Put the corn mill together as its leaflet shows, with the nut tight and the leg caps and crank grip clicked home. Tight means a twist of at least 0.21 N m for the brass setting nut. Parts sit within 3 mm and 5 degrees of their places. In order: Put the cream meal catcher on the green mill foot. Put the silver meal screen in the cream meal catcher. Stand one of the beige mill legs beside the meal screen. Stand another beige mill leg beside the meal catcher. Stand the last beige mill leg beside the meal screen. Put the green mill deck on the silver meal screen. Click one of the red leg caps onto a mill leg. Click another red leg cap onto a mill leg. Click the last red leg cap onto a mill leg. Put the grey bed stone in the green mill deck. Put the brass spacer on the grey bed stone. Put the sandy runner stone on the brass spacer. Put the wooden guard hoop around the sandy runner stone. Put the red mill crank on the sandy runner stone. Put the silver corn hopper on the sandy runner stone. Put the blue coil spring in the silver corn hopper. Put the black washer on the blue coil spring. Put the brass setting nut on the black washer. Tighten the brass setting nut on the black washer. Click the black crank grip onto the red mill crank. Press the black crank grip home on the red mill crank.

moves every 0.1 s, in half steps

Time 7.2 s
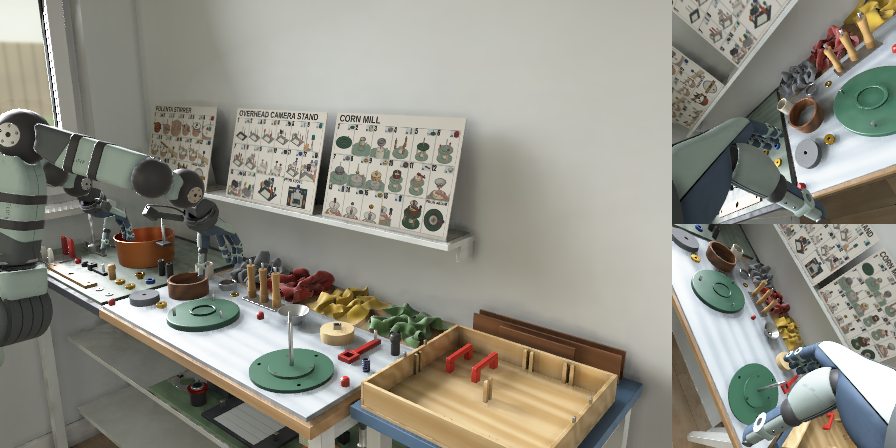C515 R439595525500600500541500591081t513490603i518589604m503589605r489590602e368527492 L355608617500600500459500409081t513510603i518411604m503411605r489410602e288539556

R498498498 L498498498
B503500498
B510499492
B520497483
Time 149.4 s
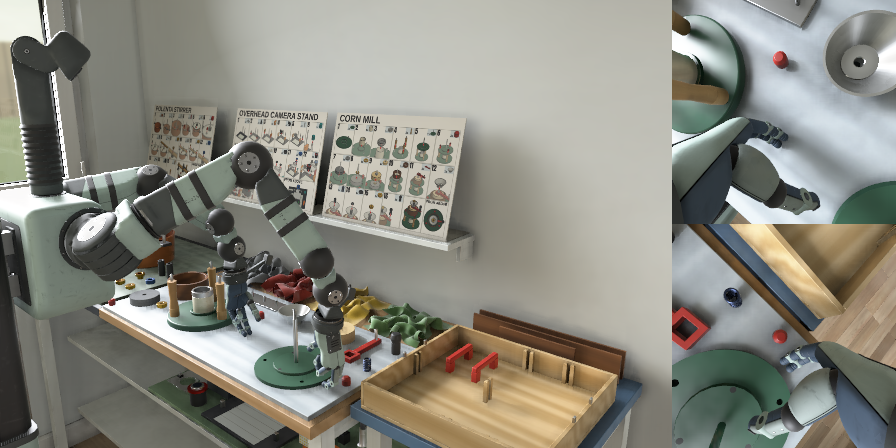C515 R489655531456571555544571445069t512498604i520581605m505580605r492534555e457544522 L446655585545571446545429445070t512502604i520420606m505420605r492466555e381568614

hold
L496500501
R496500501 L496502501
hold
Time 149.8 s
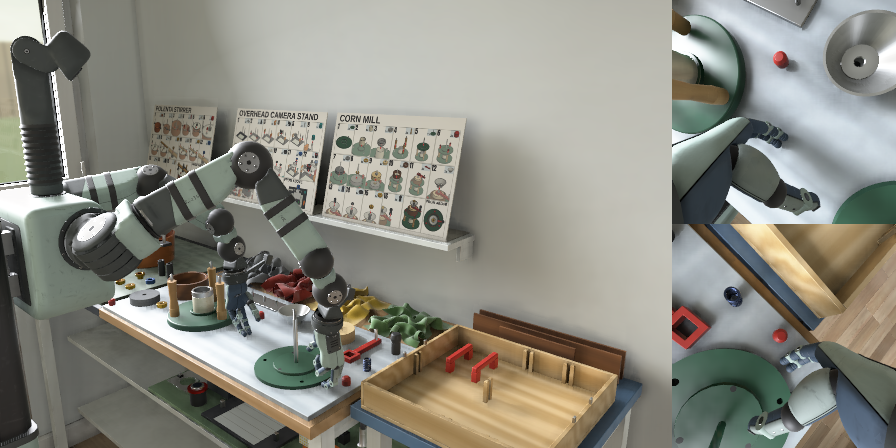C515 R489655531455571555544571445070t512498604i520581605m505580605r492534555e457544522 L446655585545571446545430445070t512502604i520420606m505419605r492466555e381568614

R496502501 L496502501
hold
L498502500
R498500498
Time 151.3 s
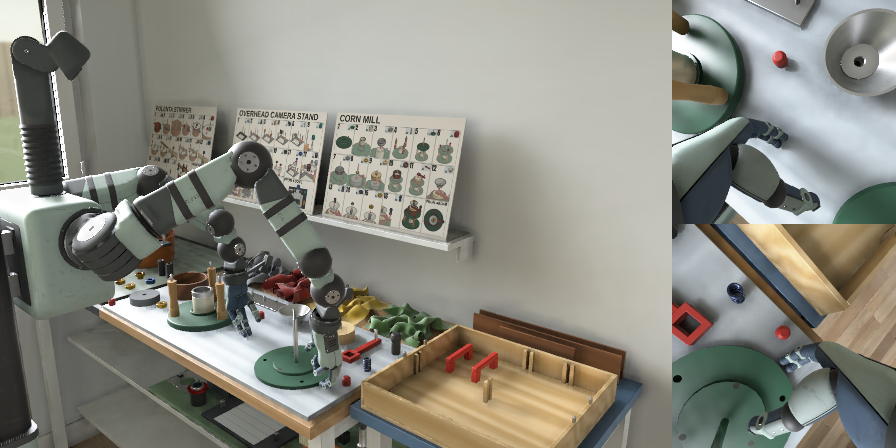C515 R488655533455571555544571445070t512498604i520581605m505580605r492534555e456544523 L446655585545571446545430445070t512502604i520420606m505419605r492466555e381569614

R487498510
R489498510
R489498510
R487500510
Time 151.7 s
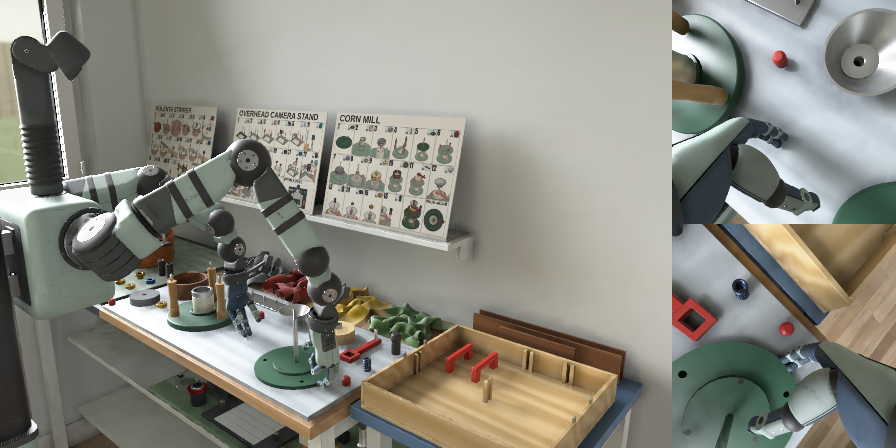C515 R486655534456571555544570444072t512498604i520583605m505582605r492534555e455543524 L446655585545571446545430445070t512502604i520420605m505419605r492466555e381569614

R486500512i500497501m500499501
R484500515m500498501
R496498501500500500500i500495501m500497501
Ri500494501m500496501
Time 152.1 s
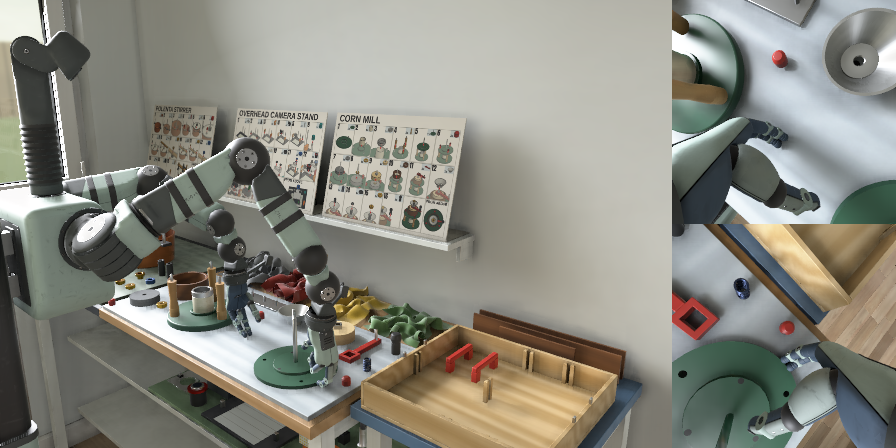C515 R486655534457572554545569444071t512498604i520582605m505582605r492534555e455542525 L446655585545571446545430445070t512502604i520420606m505419605r492466555e381569614

R498500500502500502500i500494501
Ri500495501m500497500
hold
hold
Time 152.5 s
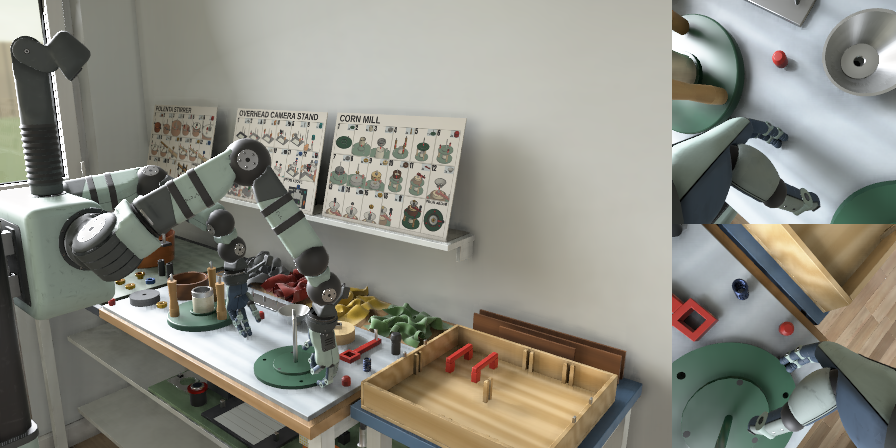C515 R486655534456572555544570444070t512498604i520581605m505580605r492534555e455543525 L446655585545571446545430445070t512502604i520420606m505419605r492466555e381569614

hold
R493500507502498502500
R491500510i499495501
R488500514
R485498517
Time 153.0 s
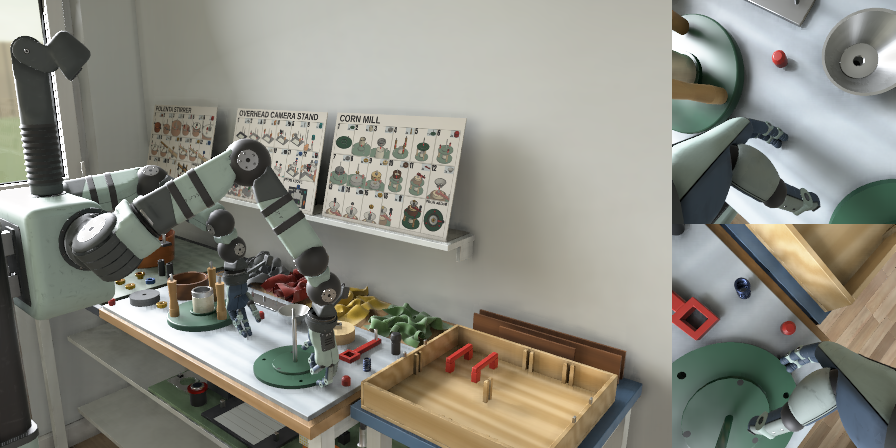C515 R486655535456571554545570444070t512498604i520581605m505581605r492534555e455543525 L446655585545571446545430445070t512502604i520420606m505419605r492466555e381569614

R479500522
R478500524
R474500527
R474500527m501497500
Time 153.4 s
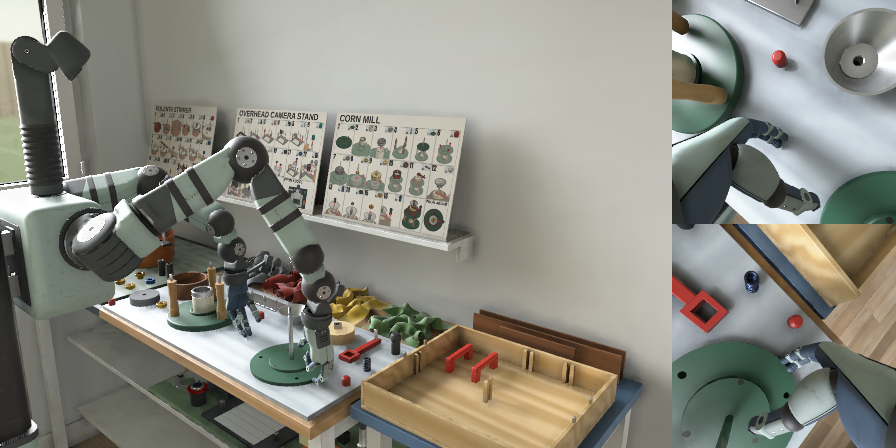C515 R483655538456572554545570444071t512498604i520582605m505581605r492534555e454542527 L446655585545571446545430445070t512502604i520420606m505419605r492466555e381569614

R474500529i499493500
R476500526
R476500526
R478498526i500493501
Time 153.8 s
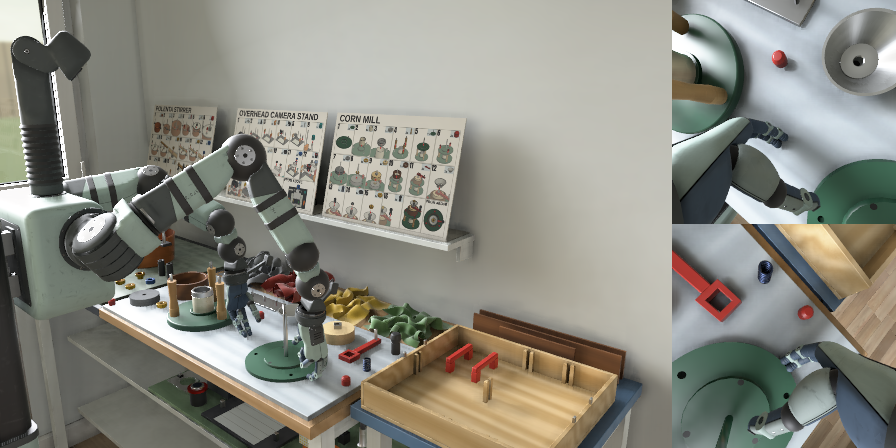C515 R480655542456572554545570444070t512498604i520581605m506581605r492534555e452541529 L446655585545571446545430445070t512502604i520420606m505419605r492466555e381569614

R476498526
R478498526m500497501
R478498526
R476498524
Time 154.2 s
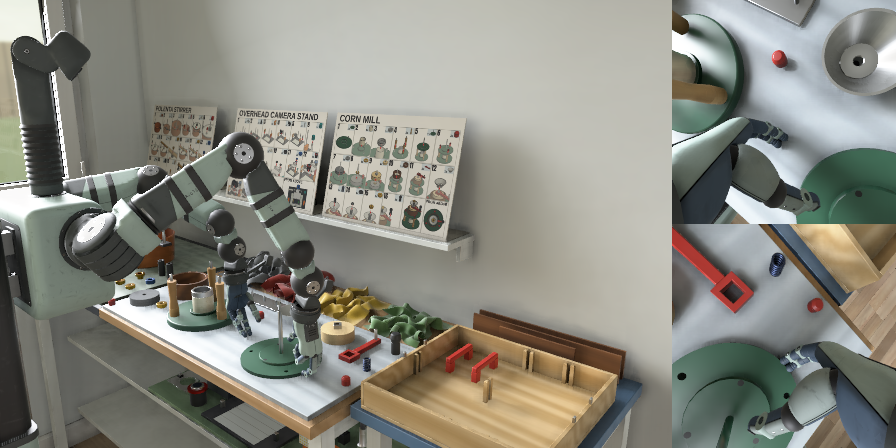C515 R477655546456571554545570444070t512498604i520581605m506581605r492534555e451540532 L446655585545571446545430445070t512502604i520420606m505419605r492466555e381569614

R476498524
R476498524
R476498526
R478498526
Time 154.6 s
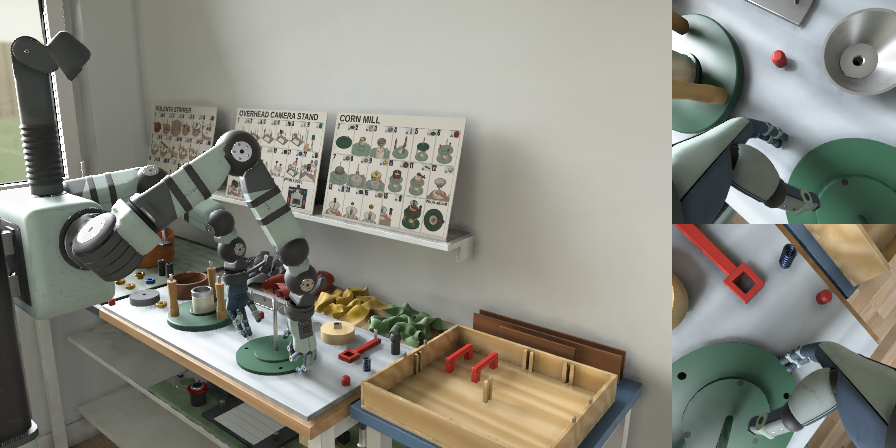C515 R474655550456571554545570444070t512498604i520581605m506581606r492534555e449540534 L446655585545571446545430445070t512502604i520420606m505419605r492466555e381569614

R478498526i499493502m499496500
R478498524
R479498522
R481498519
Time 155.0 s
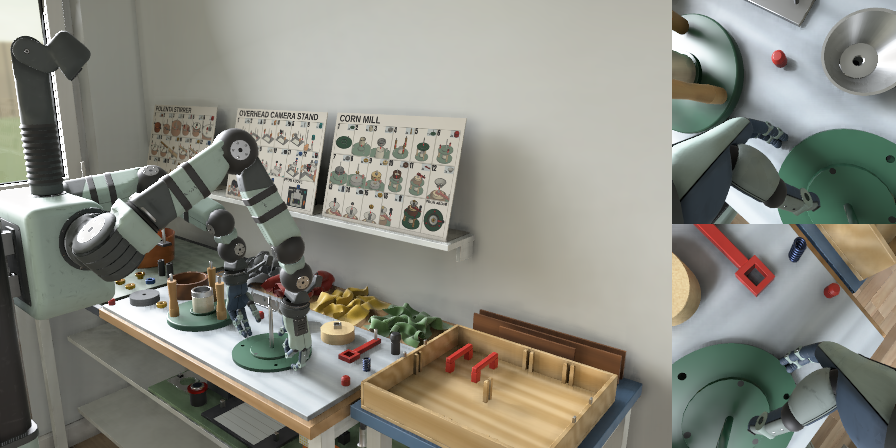C515 R471655553456571554545570444070t512498604i520581606m505580605r492534555e448539536 L446655585545571446545430445070t512502604i520420606m505419605r492466555e381569614

R483498517
R486500514
Ri499493500
R491498508m501498500
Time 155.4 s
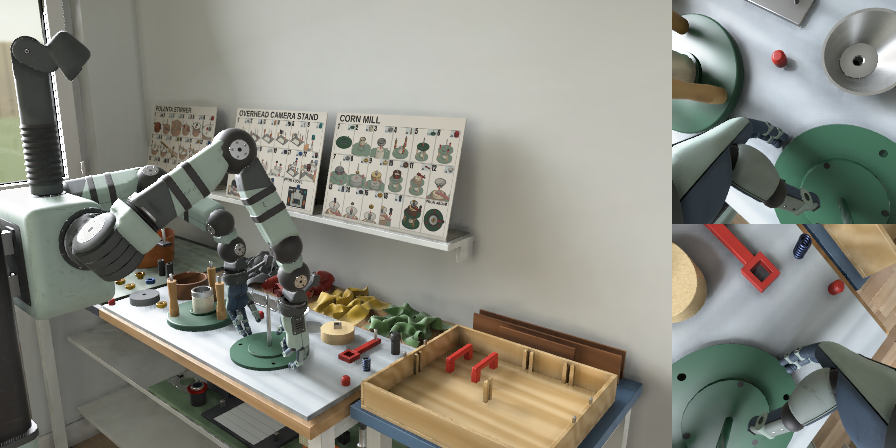C515 R470655554456571554545570444069t512498604i520579606m505579605r492534555e447539537 L446655585545571446545430445070t512502604i520420606m505419605r492466555e381569614

hold
R492498503
Ri500495500
Rm500499499
Ri500496500
Rm501500500 L495498497
L495498495
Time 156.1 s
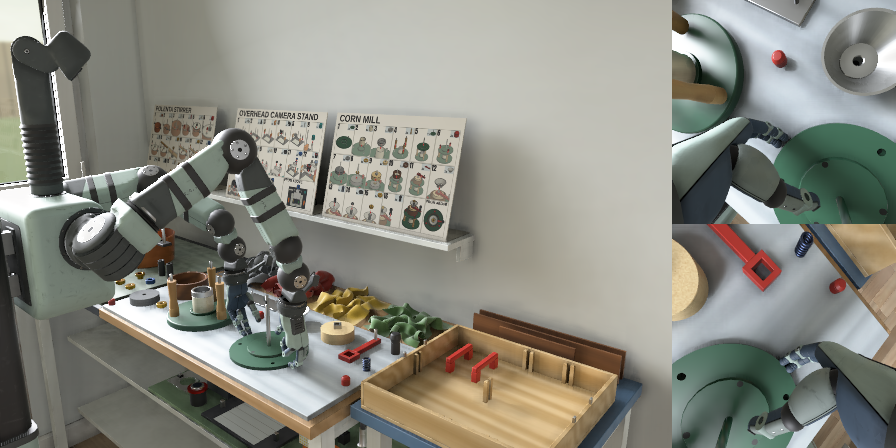C515 R470655555456571555545570445069t512498604i520579605m505579605r492534555e447539537 L446655585545571446545430445070t512502604i520420606m505419605r492466555e381568614

Ri499497501m500500501 L497498494
L499498496
Rm499500500
hold
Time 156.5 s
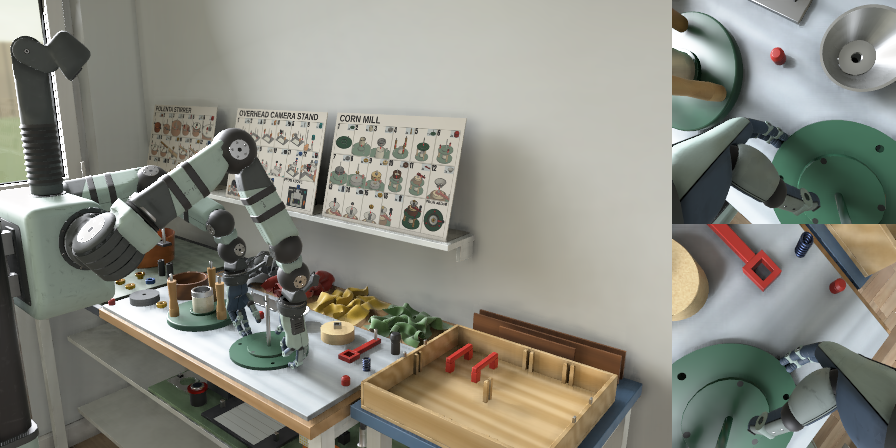C515 R470655555456571555545570445069t512498604i520580605m505580605r492534555e447539537 L446655584545571446545430445070t512502604i520419605m505419605r492466555e382569613

hold
R493498505i500497501 L497498496
R489498510m500501500 L501498492
R488498512 L504498489
R486500512 L506500489m500502501
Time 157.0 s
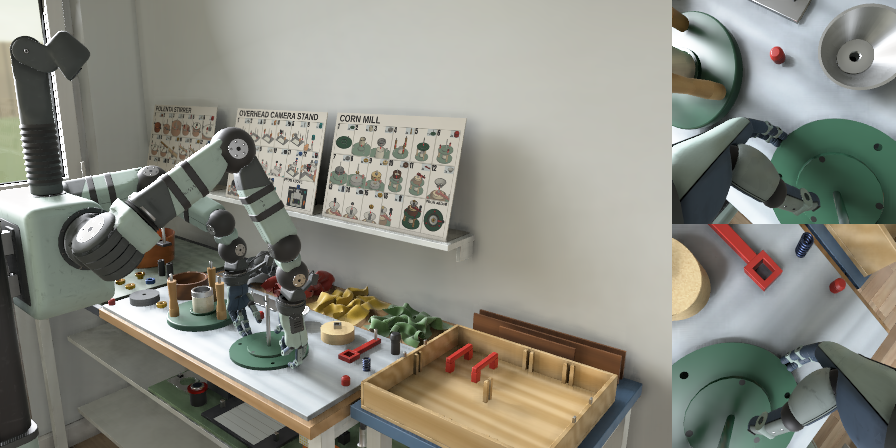C515 R469655555456572554545570444072t512498604i520583605m505583605r492534555e447539537 L446655583545572446545430444073t512502604i520417605m505417605r492466555e382569612

R486500512i500494501m500498501 L506500489
R486502514 L506500487
R486502514i499492501m500496501 L506502487i500504501m500506501
R485502517i499491501m500494501 L508502487i500505501m500507501
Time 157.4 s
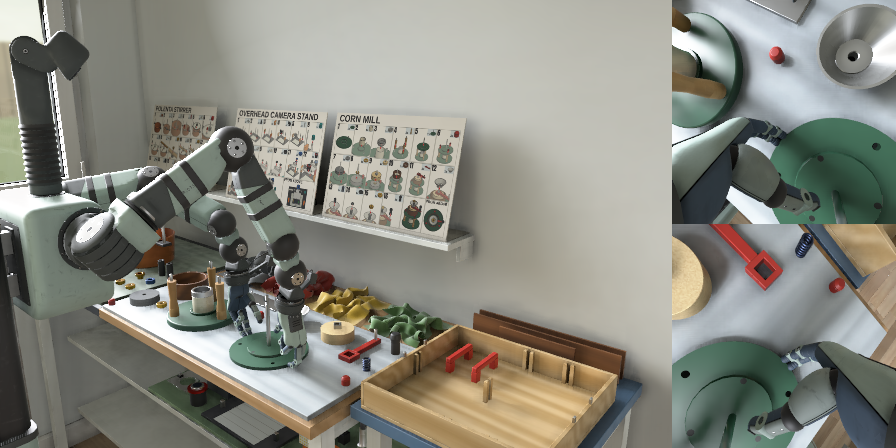C515 R469655556457573554545569443074t512498604i520585605m505585605r492534555e446538538 L447655583544573447546431444074t512502604i520416605m505415605r492466555e383569610

Ri499490501 L508502485i500506501m501508501
R485502517i499488502m500492501 Li501507501m501509501
R483502517i499487502m500491501 L507502483i501508501m501510501
Rm500490501 L509502482i500509501m501511501
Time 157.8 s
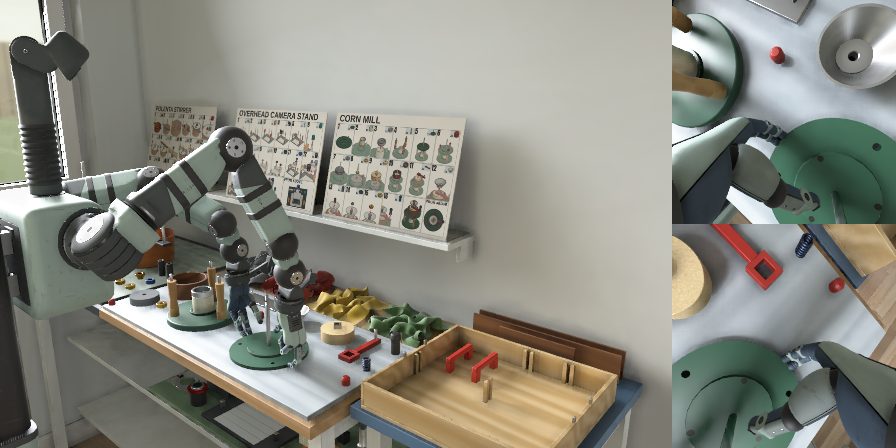C515 R469655556457573553546568443074t512498604i520585604m505585605r492534555e446538539 L447655583544573448547432444074t512502604i520416604m505415604r492466555e383569609

R483502517i499486502m500489501 Lm501512501
Ri499485502m500488501 Li500510502m500513502
Ri499484502m500487501 Li500510502m500514501
Ri499483502 Li500511502m500515501
Ri499482502m500486501 Li499512502m501516501
R483500519i498482502m500485501 L509498482
R481498519i498481502m500484500 L511496480i499512502m501517501
R481494521i498481502 L511492480i499513502m501518501
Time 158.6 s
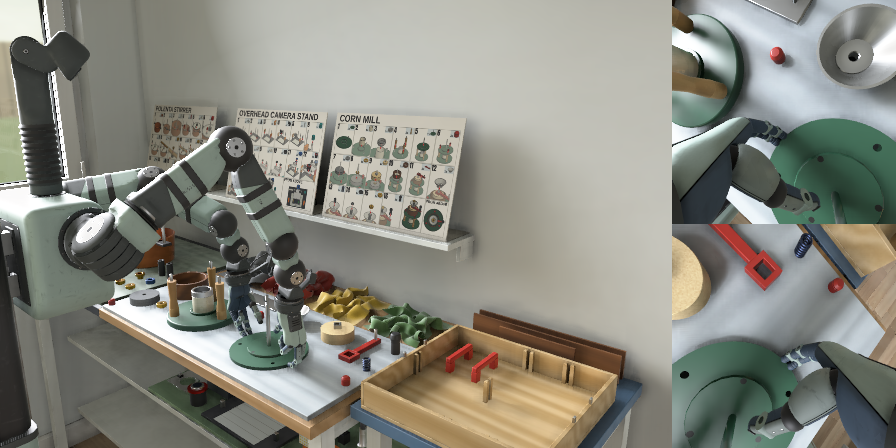C515 R469655556458573553545568442073t512498604i520584604m506585605r492534555e445538539 L447655583543574448547432443074t512502604i520416605m505415605r492466555e384569609

R481490521i498480502m500483500 L509490480
R481488519i498479502 L509486480i500515502m500520501
R481486517i498478502m499482500 L509484478m500522500
R481486517m499481499 L508482476i499517502m500523500
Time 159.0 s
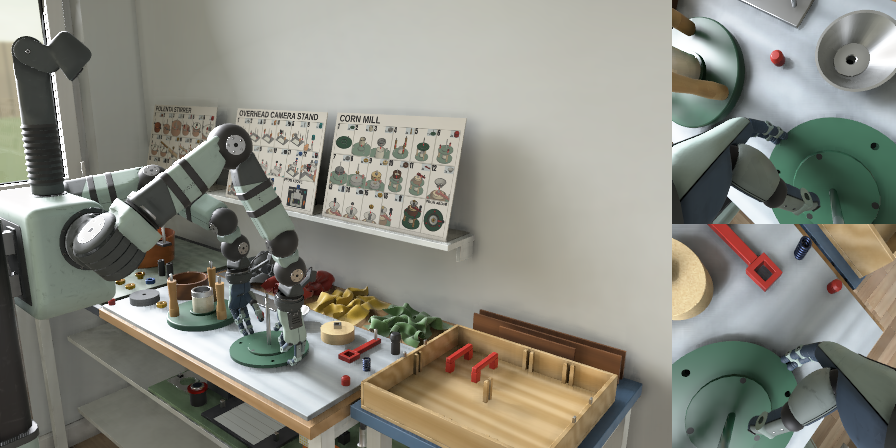C515 R469653556457573553545568442073t512498604i520583605m505584605r492534555e445537538 L447654583544574448547432443074t512502604i521418605m506412605r492466555e383567609

R481486519i498478501 L507484479i498513501m500525499
R481488519m500482499 L507488481i499503500m499529499
Ri499480500 Li500492499m498534499
Ri499482500 L509494480i501490499m498537498
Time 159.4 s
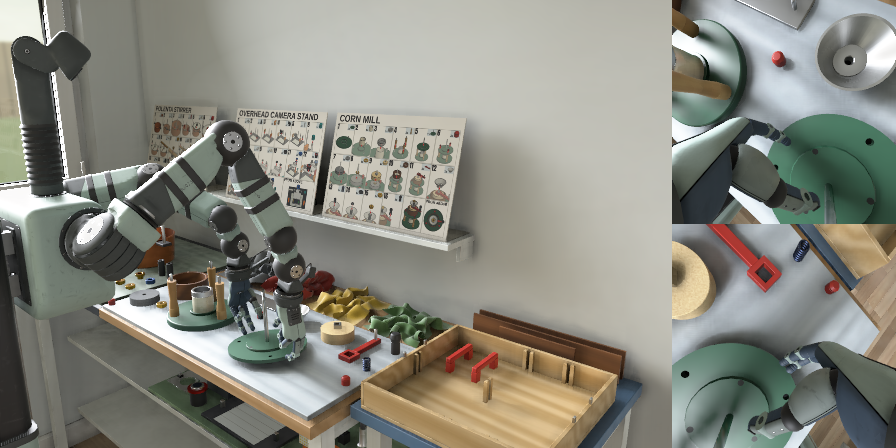C515 R468651557457573553545568443068t512498604i520579606m504579605r492534555e444535538 L447652583544574448547432443073t512502604i519427606m506406604r492466555e383566609

R483498517 L509494478m499540497
Ri499484500 Lm500542496
R481498519m501486500 Li500498500m500544495
Ri499485500m501487500
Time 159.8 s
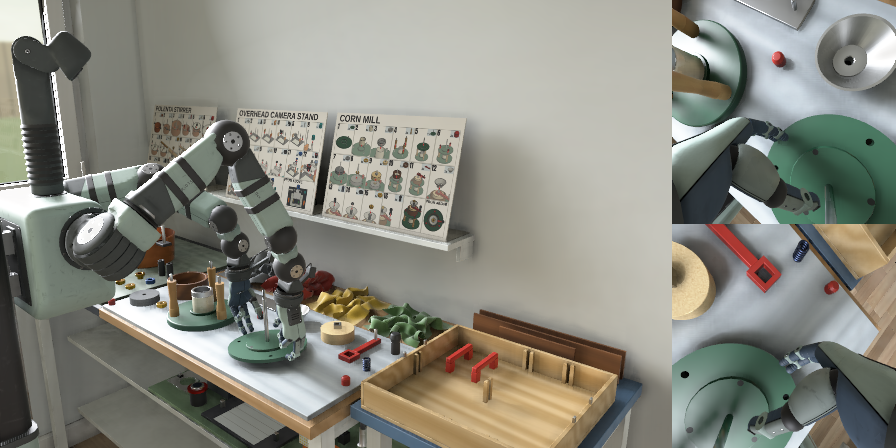C515 R468651556457573553545568442068t512498604i520578606m505579605r492534555e443535538 L447652583543574448547433443076t512502604i520420605m506407604r492466555e383566609

hold
Ri498485501 L511494478
hold
hold
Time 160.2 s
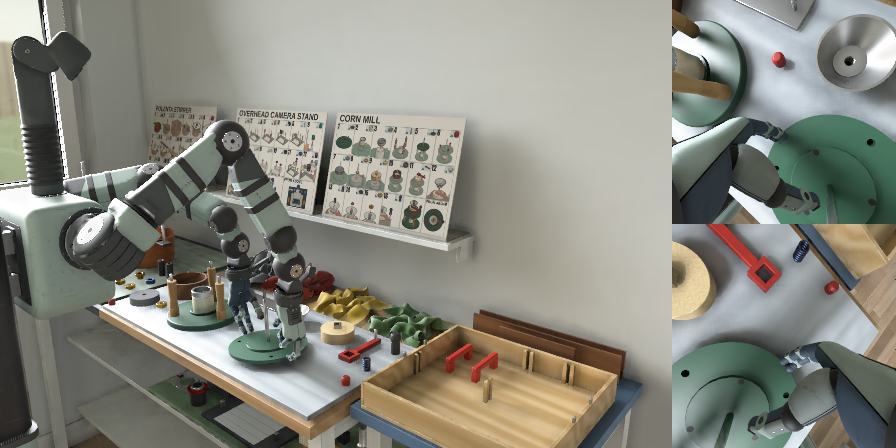C515 R468651557458573553545568442070t512498604i520581605m505581606r492534555e443535538 L448652583543574449547433443076t512502604i520419606m506408604r492466555e383566608

Lm498542495
Ri500497500m500488499 Lm499519497
Ri501512499m500508500 Lm500482504
Ri501514499m500512500 Lm501475505
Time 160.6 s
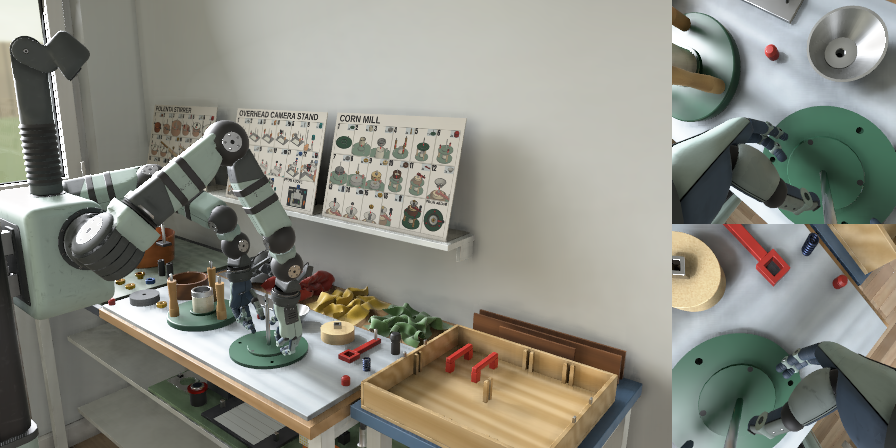C515 R466651559455571555545571445059t512498604i519570606m506570605r492534555e444535538 L449651580545571446545430445059t512502604i520419606m505441602r492466555e384567608

Ri501510499m500511500 Lm500479503
hold
Ri500502500
Ri500501500
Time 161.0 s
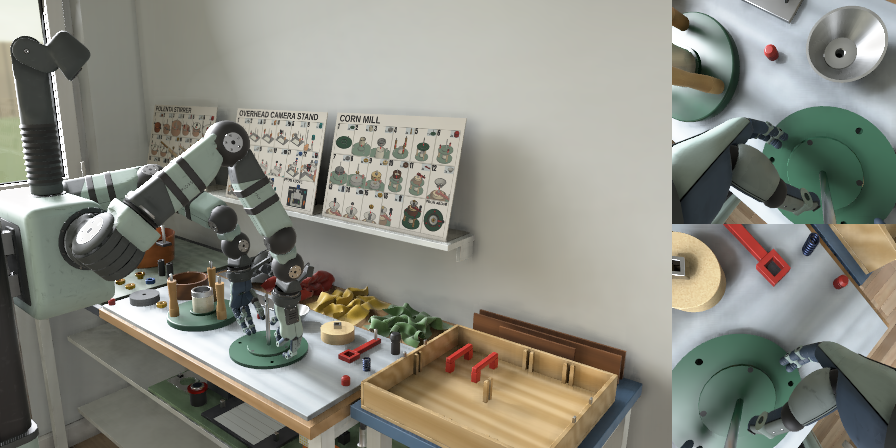C515 R466651559455571555544571445070t512498604i520580606m506580605r492534555e444535538 L449651580545571446545429445070t512502604i520419606m505420605r492466555e383567608

hold
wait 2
R502498498500498500500 L494498503502500502500
R507498495500496500500 L491498506
R513500490500494500500 L487498510505500503500
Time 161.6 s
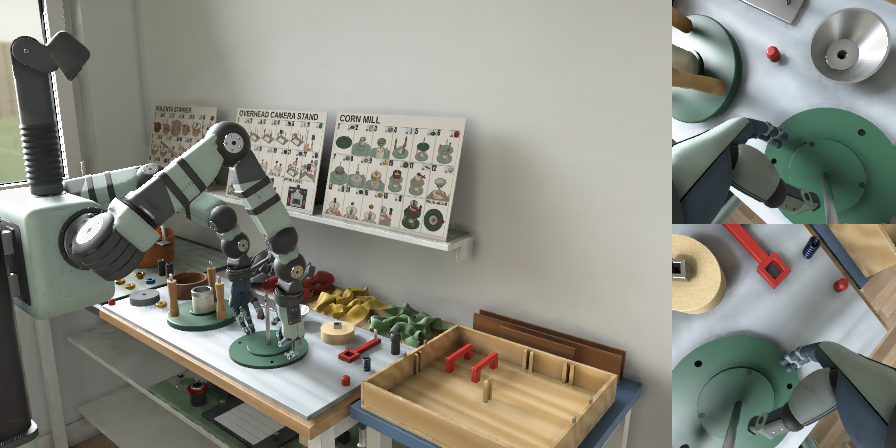C515 R468651558454571554545571446070t512498604i520580606m506580605r492534555e444536537 L448651581544572446545431444070t512502604i520419606m505420605r492466555e383567608

R514500488500492500500 L484500513505498505500
R516500489500490500500 L484500515507498505500
R516500489502490500500 L482500515507500505500
R513508492502492500500 L484500515507500505500
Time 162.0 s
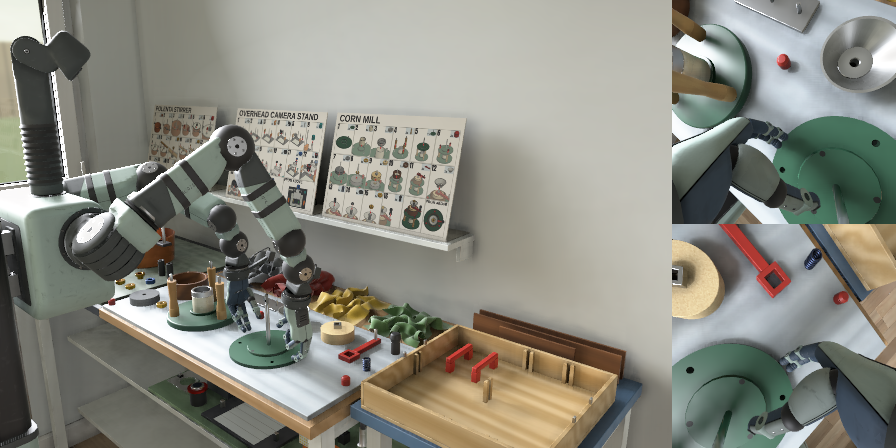C515 R471652556451570551549571450070t512498604i520580606m506580605r492534555e446537536 L446652584542576450548435441070t512502604i520419606m505420605r492466555e383565608

R507514495 L484500515505498505500
R502516498 L486500510505498505500
R498512500 L487500508
hold
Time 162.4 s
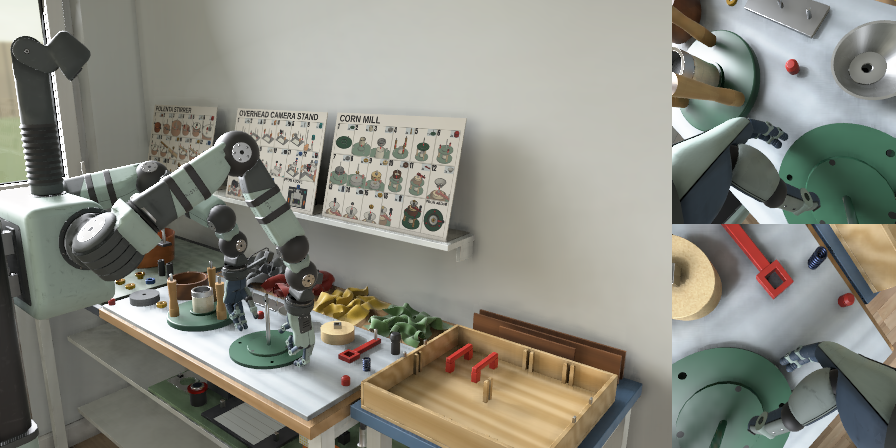C515 R472655556450570551549571450070t512498604i520580606m506580605r492534555e449540536 L444652586540579453551438440070t512502604i520419606m505420605r492466555e383565608

hold
R496498499
hold
hold
hold
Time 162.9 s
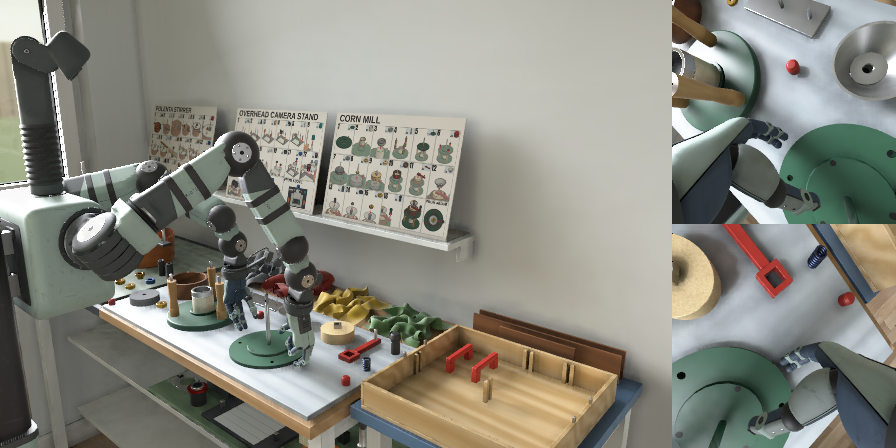C515 R472655556450570551549571450070t512498604i520580606m506580605r492534555e449540536 L444652586540579453551438440070t512502604i520419606m505420605r492466555e383565608

Lt500501500i500499499m500499500
Lt500508499i499491497m500494499r500500505
Lt500518494i499480491m500484494r499494523
Lt499524489i498476487m499479491r497460541
Lt500521486i498479487m498479489r497429529
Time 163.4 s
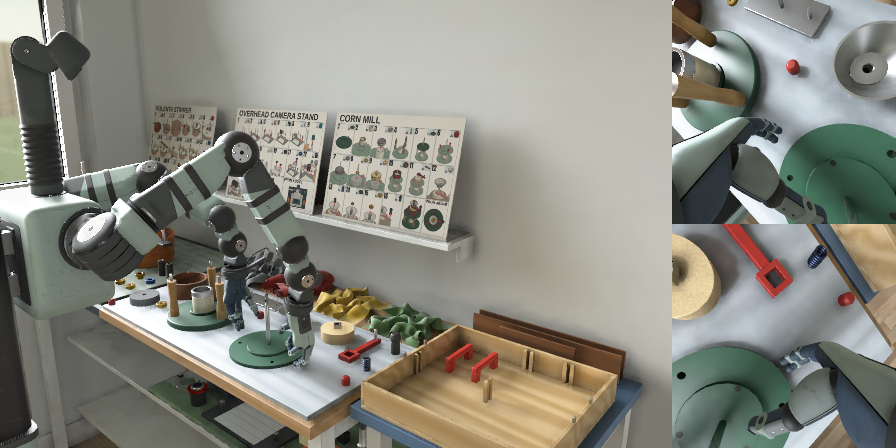C515 R472655556450570551549571450070t512498604i520580606m506580605r492534555e449540536 L443652586540579453551438440081t512518600i519402598m505406601r490460580e383565608

Lt500513489m498485491r499435512
Lt501506494m499490494r500460494
Lr501482491
Lm500497498
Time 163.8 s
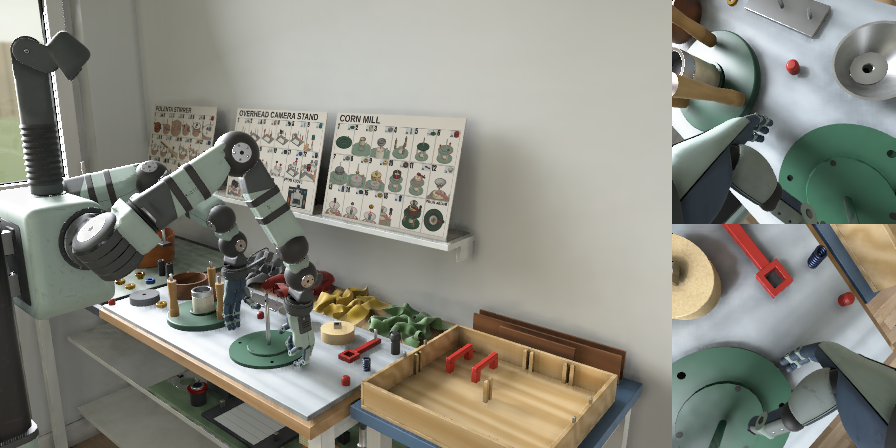C515 R472655556450570551549571450070t512498604i520580606m506580605r492534555e449540536 L444652586540579453551438440081t513531590i518390590m503390592r490394591e383565608

R496498501 Lt500500499
R494498503
R493498505 L496500501502500502500
R491498508
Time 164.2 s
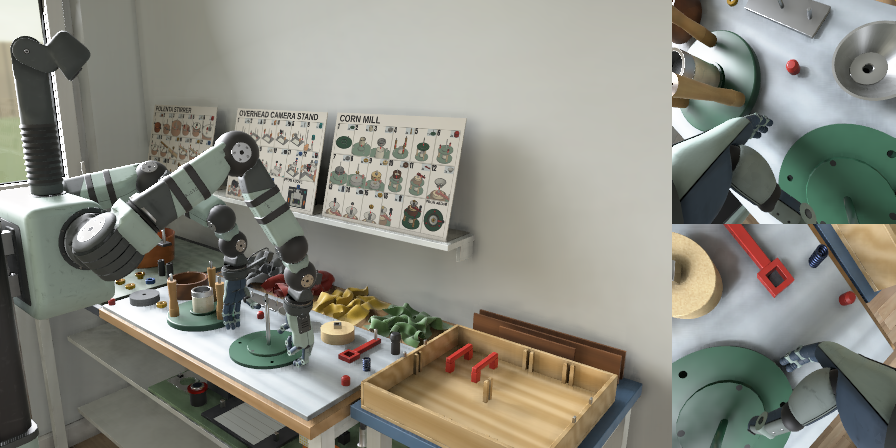C515 R472655556450570551549571450070t512498604i520580606m506580605r492534555e448540537 L443652586540579453551439440081t513531589i518390590m503389591r490389588e383565608

R489498508 L498502500
R489498508 L498502500
R489498510 L498504500502500502500
R488498512 L498504500
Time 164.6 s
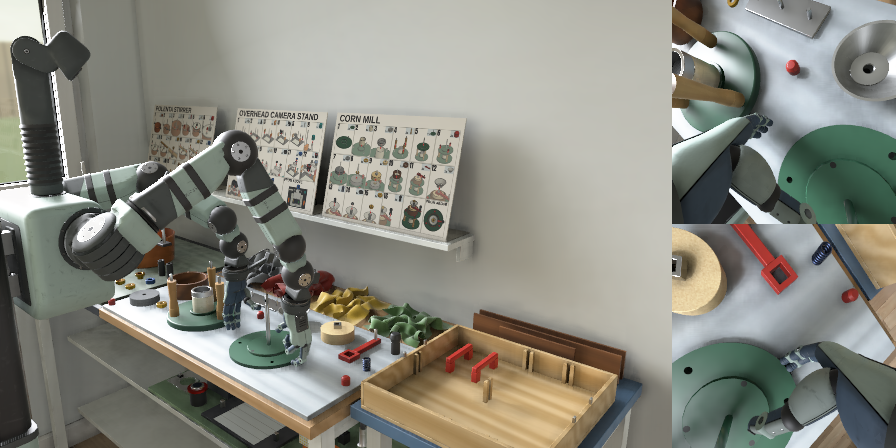C515 R470655557450570551549571450071t512498604i520581605m506582605r492534555e448540537 L444653587539580454551440439081t513531589i518390590m503389591r490389588e384565607

R486498512 L498504498502500502500
R484498515500498500500 L496502501
R484500515m499496501
R484500515i500496501 L494500503500500500500
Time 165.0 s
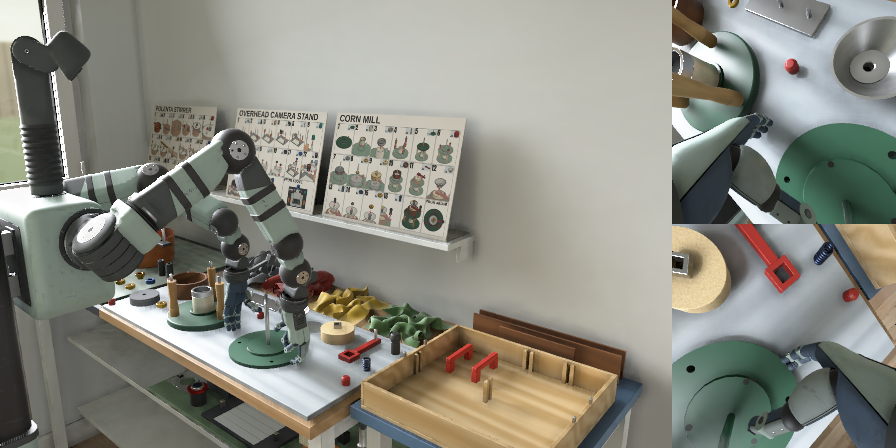C515 R469655559451571550550570449073t512498604i520584605m505584605r492534555e446539539 L444654586538581455552441438081t513531589i518390590m503389591r490389588e384566606

R486500510i500495501m500494501 L496500501
Ri501494501
Rm500493501
Ri500494501m500493501
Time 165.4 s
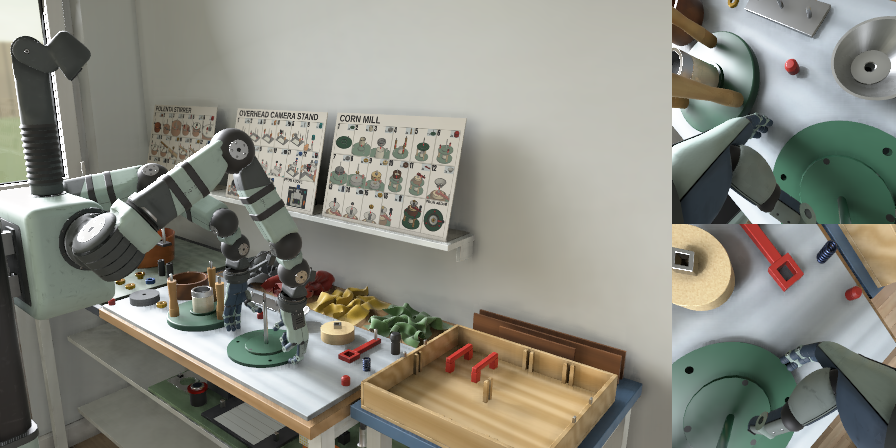C515 R469655560451571550550570449071t512498604i520582605m505583605r492534555e446539540 L444654586538581455552441438081t513531589i518390590m503389591r490389588e385566605

hold
Rm500494500
Ri500496500m500494500
hold
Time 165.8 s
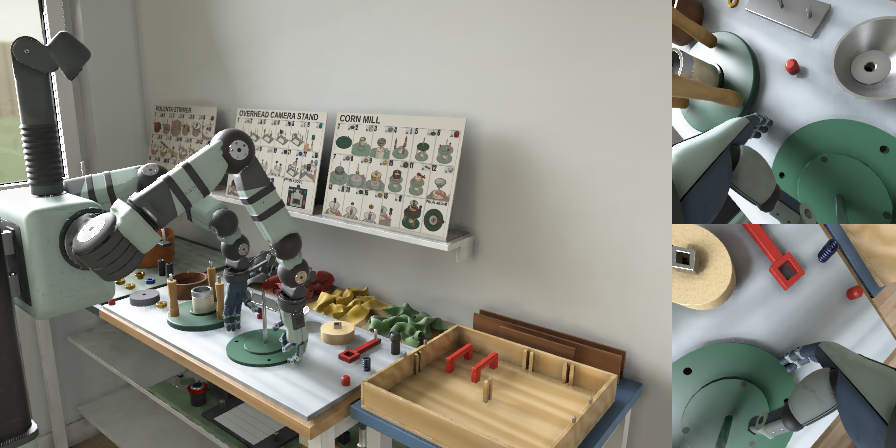C515 R468655560451571550550570450069t512498604i520580605m505580605r492534555e446539539 L444654586538581455552441438081t513531589i518390590m503389591r490389588e385566605

L496498499
L497498496
Ri499497501 L499498494
Ri499498501 L501498494
L501498496
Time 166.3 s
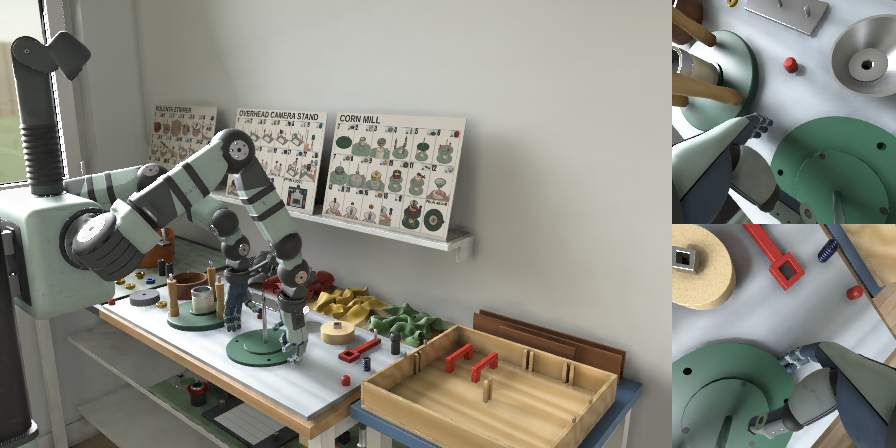C515 R468655560451571550550570450069t512498604i520580606m505580605r492534555e446539539 L444654585538581455552441438081t513531589i518390590m503389591r490389588e385566604

L500498498
L500498498
Rm500496500 L499498496
Ri499498500 L499498496
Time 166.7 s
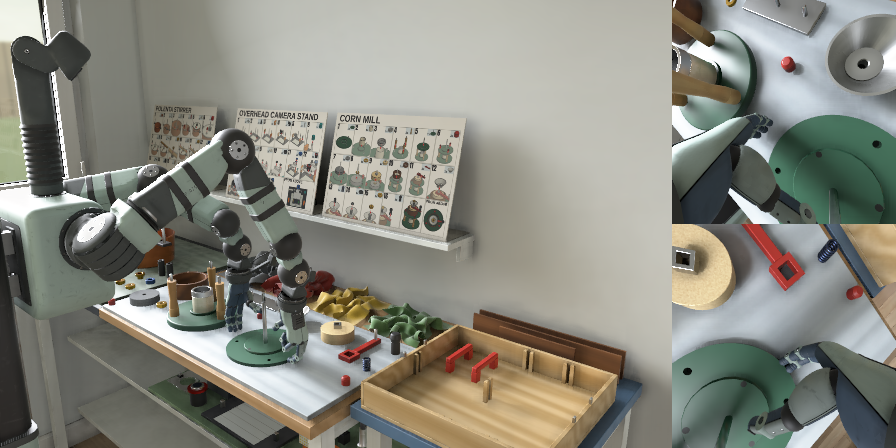C515 R468655560451571550550570450069t512498604i520580606m505580605r492534555e446539539 L445654585538581455552441438081t513531589i518390590m503389591r490389588e385566603

L501500494t500501500
Ri500499500 L501500494
L501498492500500498500t501501500
Ri500498500 L502498489498500498500
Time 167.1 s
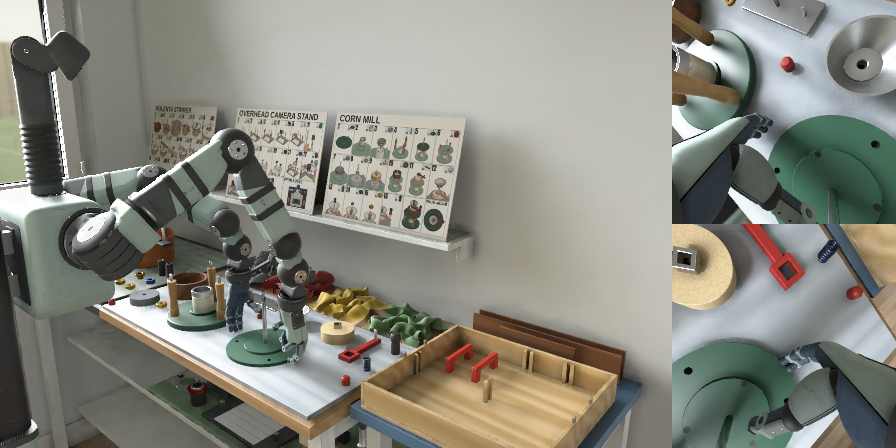C515 R468655560451571550550570449070t512498604i520581605m505581605r492534555e446539539 L446654585539580455552440439081t512530590i518390590m503389591r490389588e385567603

L504498489498502498500
L504498489498502498500t502502499
L504498489498500498500
L504498487498500498500t502502498
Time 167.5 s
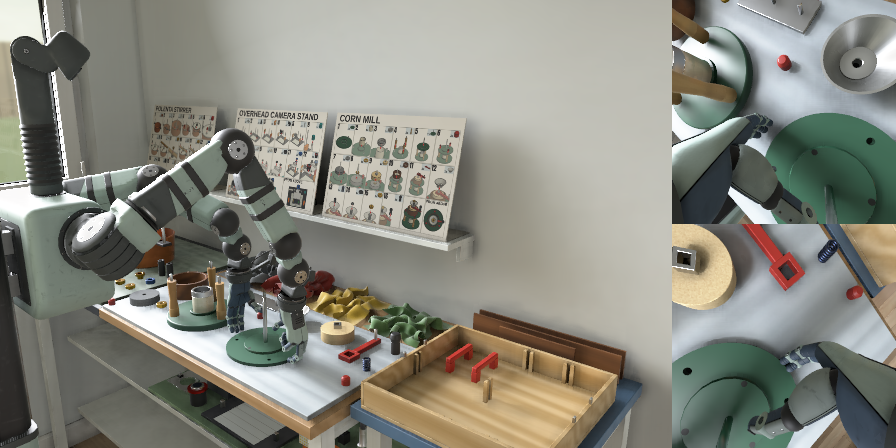C515 R468655560451571550550570450070t512498604i520580605m505581605r492534555e446539539 L446654584540578453550438440081t512530590i518390590m503389591r490389588e385567605

L504496487498500498500t502503498
L504496489498502498500
L504498489
Rm501495500 L502498489500500498500t502503498
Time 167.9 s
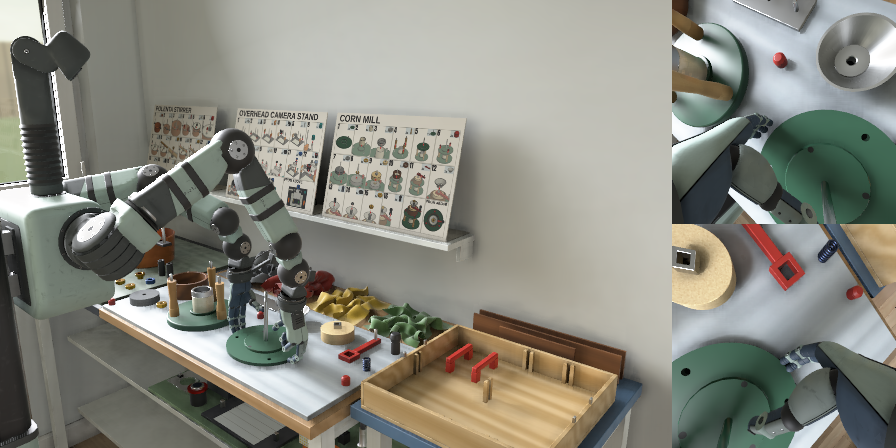C515 R468655560451571550550570450070t512498604i520581605m505581605r492534555e446539539 L448653583542576451549436441081t512531589i518390590m503389591r490389588e385567605

L500498490500500500500t502503498
Ri499498501
hold
hold
